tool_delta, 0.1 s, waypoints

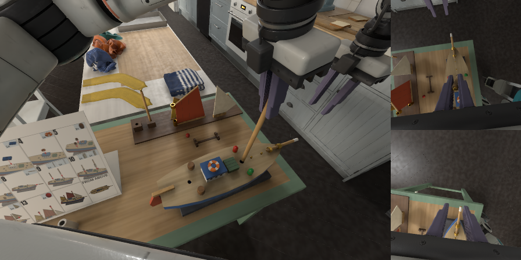R 382 334 370, -1 100 1, 37 1 -93, 36. L 156 236 251, 25 96 10, 36 0 -93, 11. Base. Head 9 51. Camera 572, 0 77 63, 100 0 0

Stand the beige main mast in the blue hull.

R500500500 L498500508500500499497 B500500500
